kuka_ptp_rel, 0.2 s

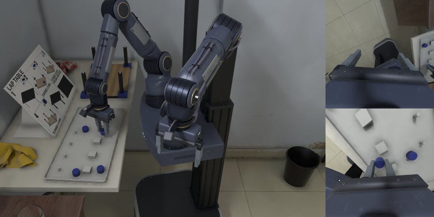R joints -40 44 -3 112 -22 39 7, 350 21 53, 0 0 -100, 75 -66 0, 29. L joints 34 -29 -17 113 -21 80 2, 124 450 267, 0 0 -100, 78 -62 0, 110. Torso joints 505. Base. Camera 302 1082 918, -16 -79 -59, -98 20 0

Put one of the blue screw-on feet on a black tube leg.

R: PTP_REL {A1 0.05, A2 -8.70, A3 1.54, A4 0.02, A5 1.83, A6 8.66, A7 -2.26}
R: GRIP(0.0)
